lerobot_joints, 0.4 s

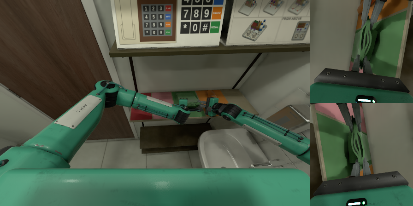R joints 22 68 -45 114 41 -23 -52, 596 -313 1068, 74 43 -51, 56 3 83, 9. L joints 76 -3 -109 92 12 -70 23, 589 -206 1068, 79 -32 -52, -56 -4 -83, 10. Torso joints 837. Base. Head 0 50. Camera 133 -3 1623, 64 0 -77, 0 -100 0
{"right_j1.pos": 21.7, "right_j2.pos": 67.7, "right_j3.pos": -44.6, "right_j4.pos": 114.1, "right_j5.pos": 41.4, "right_j6.pos": -22.9, "right_j7.pos": -51.9, "right_grip.pos": 9, "left_j1.pos": 76.3, "left_j2.pos": -2.6, "left_j3.pos": -109.4, "left_j4.pos": 91.7, "left_j5.pos": 12.2, "left_j6.pos": -69.8, "left_j7.pos": 23.3, "left_grip.pos": 9, "t1.pos": 836.5, "forward.pos": 0.0, "left.pos": 0.0, "turn_left.pos": 0.0, "pan.pos": 0.0, "tilt.pos": 50.0}

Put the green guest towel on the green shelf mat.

{"right_j1.pos": 17.1, "right_j2.pos": 68.4, "right_j3.pos": -42.2, "right_j4.pos": 115.7, "right_j5.pos": 37.2, "right_j6.pos": -21.8, "right_j7.pos": -48.9, "right_grip.pos": 4, "left_j1.pos": 75.6, "left_j2.pos": -3.2, "left_j3.pos": -110.7, "left_j4.pos": 92.8, "left_j5.pos": 11.0, "left_j6.pos": -71.6, "left_j7.pos": 25.0, "left_grip.pos": 5, "t1.pos": 836.3, "forward.pos": 0.1, "left.pos": -0.1, "turn_left.pos": 0.0, "pan.pos": 0.0, "tilt.pos": 49.9}
